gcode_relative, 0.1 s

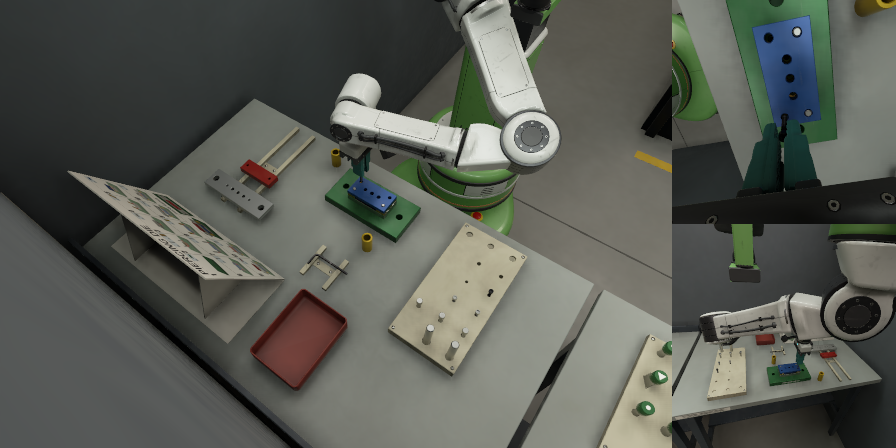R 586 -42 111, 0 0 -100, 100 0 0, 9. Base. Camera 1148 389 993, -39 -37 -85, -61 79 -6

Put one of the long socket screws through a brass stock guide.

G91 G1 X0.5 Y0.1 Z-1.3 A0.0 B0.0 C0.0 S0.0
